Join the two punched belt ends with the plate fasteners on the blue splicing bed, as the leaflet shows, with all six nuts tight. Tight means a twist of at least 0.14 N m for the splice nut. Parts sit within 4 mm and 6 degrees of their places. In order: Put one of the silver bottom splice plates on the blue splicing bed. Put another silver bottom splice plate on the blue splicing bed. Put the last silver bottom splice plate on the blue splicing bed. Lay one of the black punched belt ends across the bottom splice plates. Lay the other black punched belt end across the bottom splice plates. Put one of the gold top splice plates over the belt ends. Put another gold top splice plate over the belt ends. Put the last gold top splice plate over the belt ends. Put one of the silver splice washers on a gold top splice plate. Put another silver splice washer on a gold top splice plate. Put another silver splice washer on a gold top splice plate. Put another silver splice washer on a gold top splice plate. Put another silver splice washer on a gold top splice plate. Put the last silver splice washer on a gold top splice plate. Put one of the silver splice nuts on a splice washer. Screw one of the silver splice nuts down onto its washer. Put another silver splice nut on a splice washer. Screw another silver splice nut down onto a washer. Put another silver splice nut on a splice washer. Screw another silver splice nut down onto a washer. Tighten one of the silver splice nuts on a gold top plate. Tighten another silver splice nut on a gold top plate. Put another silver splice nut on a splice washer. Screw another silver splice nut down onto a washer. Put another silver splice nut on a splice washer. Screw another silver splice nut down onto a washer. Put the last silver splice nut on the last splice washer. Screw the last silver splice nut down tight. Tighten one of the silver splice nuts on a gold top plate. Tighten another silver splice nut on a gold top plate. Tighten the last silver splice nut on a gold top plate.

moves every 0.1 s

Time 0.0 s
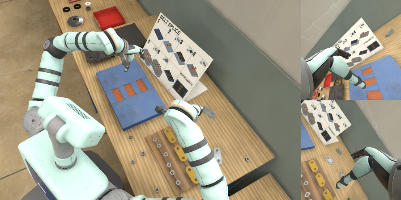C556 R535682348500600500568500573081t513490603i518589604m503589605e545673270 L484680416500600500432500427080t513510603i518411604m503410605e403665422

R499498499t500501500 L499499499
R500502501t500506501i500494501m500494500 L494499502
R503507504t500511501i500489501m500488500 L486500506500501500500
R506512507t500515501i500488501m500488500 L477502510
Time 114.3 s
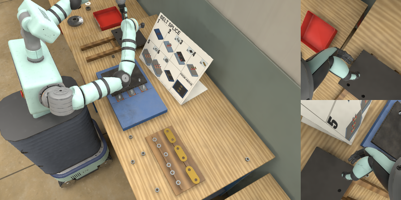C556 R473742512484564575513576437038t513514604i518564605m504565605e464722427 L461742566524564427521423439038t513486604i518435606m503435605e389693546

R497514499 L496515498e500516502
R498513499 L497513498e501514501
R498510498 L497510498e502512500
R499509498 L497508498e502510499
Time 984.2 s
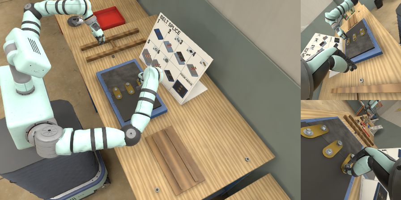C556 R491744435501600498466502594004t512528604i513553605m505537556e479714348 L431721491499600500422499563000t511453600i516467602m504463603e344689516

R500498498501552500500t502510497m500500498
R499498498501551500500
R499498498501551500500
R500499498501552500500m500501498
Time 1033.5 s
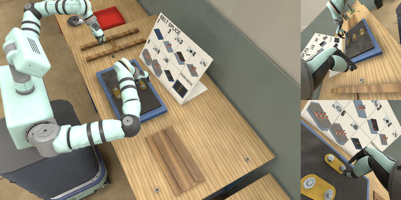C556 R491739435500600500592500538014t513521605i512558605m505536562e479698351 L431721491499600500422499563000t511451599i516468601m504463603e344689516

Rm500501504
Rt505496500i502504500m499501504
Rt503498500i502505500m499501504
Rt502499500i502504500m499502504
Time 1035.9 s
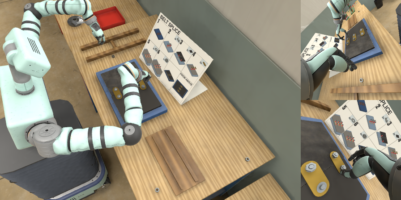C556 R491739435500600499571500571028t519517605i517566605m504549588e480703345 L431721491499600500422499563000t511451599i516468601m504463603e344689516

R499499499501483500500m500501502
R499498498500483500500m500501502
R499499498500483500500m500501502
R499499499500483500500m500501502
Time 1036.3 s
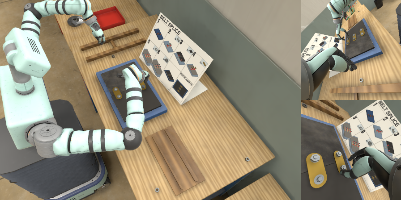C556 R491739435501600500550500587029t519517605i517566605m504550590e480706341 L431721491499600500422499563000t511451599i516468601m504463603e344689516

R499499499500483500500m500501502
R499499499500483500500m500501502
R499499498500483500500
R499498498500483500500m500501502
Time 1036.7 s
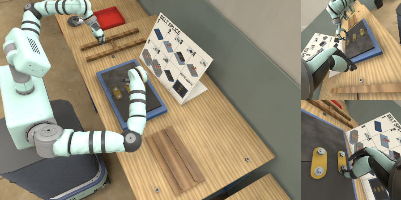C556 R491739435501600500529500596029t519517605i517566605m504551592e480709340 L431721491499600500422499563000t511451599i516468601m504463603e344689516

R499498499500482501500
R499500499500482501500m499501502
R499501499500483500500m499501502
R500502499500483500500
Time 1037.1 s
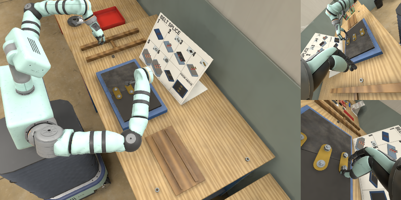C556 R490740435500600499498501600030t519517605i517566605m503552595e480711341 L431721491499600500422499563000t511451599i516468601m504463603e344689516

R499503499500483500500m500501502
R499504499500484500500
R499505499500486500500m500501502
R499502499501492500500m500501502
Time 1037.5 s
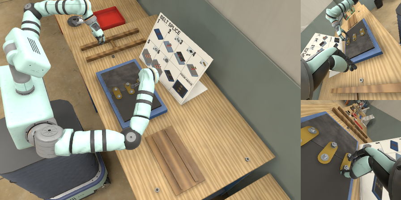C556 R490742435500600500476500597031t519517605i517566605m503554597e479714344 L431721491499600500422499563000t511451599i516468601m504463603e344689516

Rm500501502
Rm500501502
Rm500501502
Rm500502502
Rm500502502
Rt499505500i500495500m500497501
Rt499506500m500498501
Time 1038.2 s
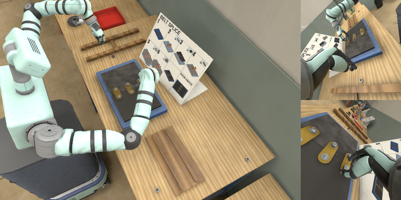C556 R490742435500600500475500597031t519517605i517565605m503556601e479714345 L431721491499600500422499563000t511451599i516468601m504463603e344689516

Ri500496500m500499501
Rm500501502
hold
Rm500502502
hold
Rm500502502
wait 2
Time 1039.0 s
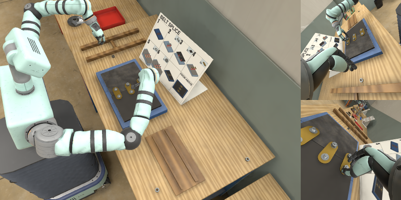C556 R490742435500600500475500597024t518522605i517561605m503557605e479714345 L431721491499600500422499563000t511451599i516468601m504463603e344689516

R500500498500497500500
R501502498500494500500
R500503498
R500503498
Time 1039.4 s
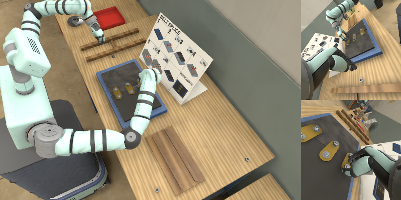C556 R491744435500600500470500595024t518522605i517561605m503558606e479715345 L431721491499600500422499563000t511451599i516468601m504463603e344689516

R500502498
R499502498
hold
hold
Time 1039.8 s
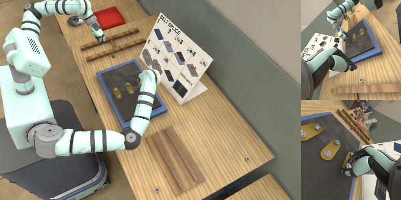C556 R491745434500600500470500595024t518522605i517561605m503558605e479716345 L431721491499600500422499563000t511451599i516468601m504463603e344689516

hold
Rt499510500
Rt500511499m500494501
Rt500512498m500493499
Rt501514497m500494499
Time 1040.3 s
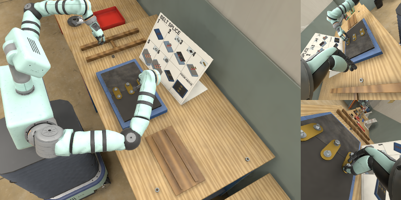C556 R491745434500600500470500595015t518530605i517561605m503554606e479716345 L431721491499600500422499563000t511451599i516468601m504463603e344689516

Rt501515496
Rt500517494
Rt500517494
Rt500515494m500497499
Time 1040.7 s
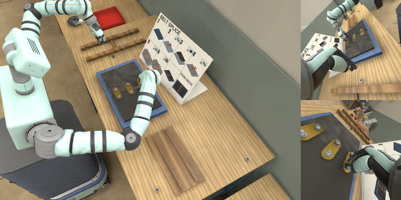C556 R491745434500600500470500595007t520538603i517561605m503554606e479716345 L431721490499600500422499563000t511451599i516468601m503463603e344689516

Rt500514494
Rt500510495m500496499
Rt499507496
R500499500t497497500
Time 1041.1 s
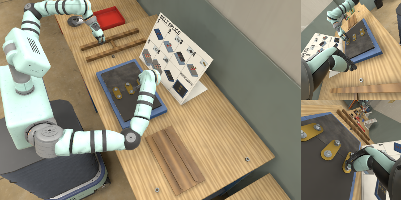C556 R491745434500600500470500595000t523546599i517561605m503552605e479716345 L431721491499600500422499563000t511451599i516468601m504463603e344689516

Rt496490503
R500496499t496487504m500498500
R501494498t496483506m500497500
R501494498t496482505m500497500
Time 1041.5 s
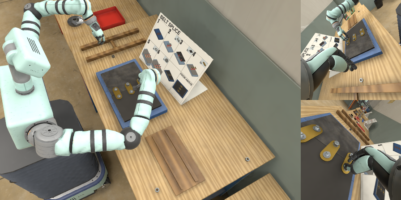C556 R491743435500600500470500595010t521534603i517561605m503551606e479715345 L431721491499600500422499563000t511451599i516468601m504463603e344689516

R501494498t496487504m500496500
Rt496499501
Rt499510498
Rt501513497
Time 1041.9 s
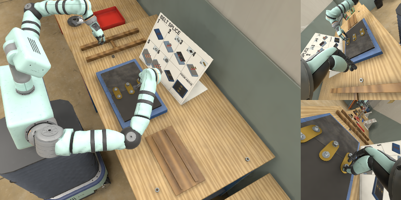C556 R491743435500600500470500595012t517531605i517561605m503550607e479715345 L431721491499600500422499563000t511451599i516468601m504463603e344689516

hold
Rt495493500i500497500m500506500
R499498499t496491501
Rt496490501m500505499
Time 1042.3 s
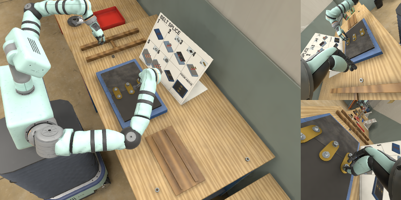C556 R491742435500600500470500595015t514529604i517558605m503555607e479715345 L431721491499600500422499563000t511451599i516468601m504463603e344689516

Rt498490500m500505499
Rm501503499
Rt499495500
hold
R499498498
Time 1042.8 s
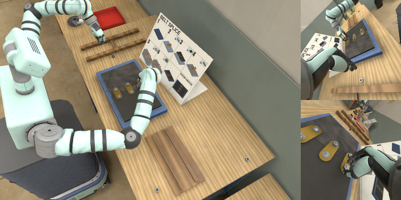C556 R491742435500600500470500595025t513521604i517558605m503558606e479715345 L431721491499600500422499563000t511451599i516468601m504463603e344689516

hold
hold
R498500500501508500500
R496501500503516500500
R497501499504518500500
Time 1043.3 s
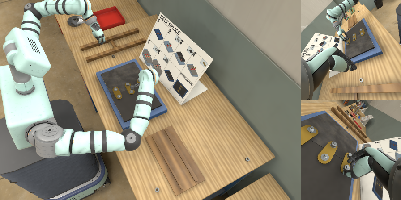C556 R490743435500600501479499598025t513521604i517558605m503558606e479715343 L431721491499600500422499563000t511451599i516468601m504463603e344689516

R499501498504517501500
R499501498503510501500
R499502498501503500500
R499503499
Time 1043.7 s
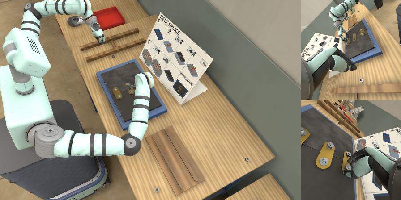C556 R490744435500600506498494600025t513521604i517558605m503558606e479716339 L431721490499600500422499563000t511451599i516468601m504463603e344689516

R499503499
hold
R499500498
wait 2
Rt500508500i501500500m500501500
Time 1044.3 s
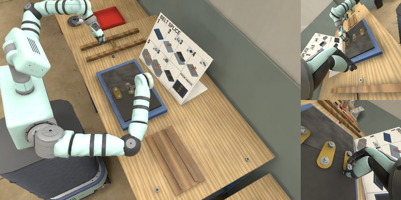C556 R490745435500600506498494600025t513521604i517558605m503558605e479717339 L431721491499600500422499563000t511451599i516468601m504463603e344689516

Rt500512500i501499500m500493500
Rt500513500m500492501
Rt499513499
Rt499517497
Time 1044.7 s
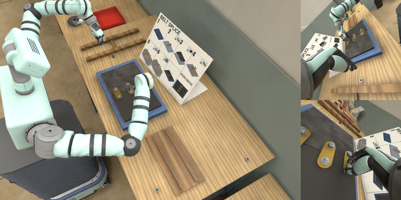C556 R490745435500600506498494600017t512527606i518557605m503555607e479717339 L431721490499600500422499563000t511451599i516468601m504463603e344689516

Rt500522494i499501500m500495500
R500502500500500500500t500525492
Rt499521493
Rt498518494
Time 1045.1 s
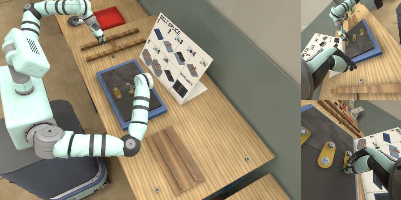C556 R490745434500600506498494600016t512529606i517558605m503556608e479717339 L431721490499600500422499563000t510449598i517466602m503462602e344689516

Rt497514495 Lt504501501
hold
hold
hold
hold
